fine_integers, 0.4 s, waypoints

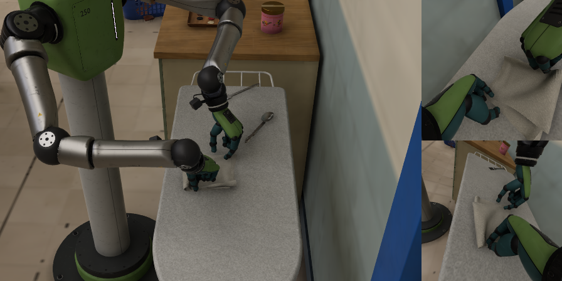R 565 -166 894, -11 -6 -99, -5 100 -5, 0, tips 10 43 124, 17 49 125, 7 45 62, -10 43 56, -22 42 51. L 552 -12 900, -21 -16 -96, -97 -4 22, 15, tips 15 -26 124, 15 -68 126, 6 -44 75, -10 -40 66, -22 -39 59. Camera 1206 -1059 1924, -43 65 -62, 84 54 -1
56522,-16550,89388,679,-30297,869,0,971,4300,12368,1716,4870,12480,653,4488,6245,-1017,4300,5573,-2217,4215,5089,55223,-1212,90005,20907,-19758,-619,1455,1523,-2625,12393,1462,-6798,12555,633,-4363,7464,-1019,-4021,6570,-2156,-3908,5920

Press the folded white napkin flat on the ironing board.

56453,-16624,89189,693,-30269,900,0,1614,6001,11744,2010,3270,11748,650,4491,6276,-1064,4253,5588,-2168,4175,5120,54460,-1232,91863,20530,-20183,-837,1535,1497,-2573,12396,1488,-6870,12573,626,-4354,7464,-1030,-4064,6538,-2126,-3911,5923
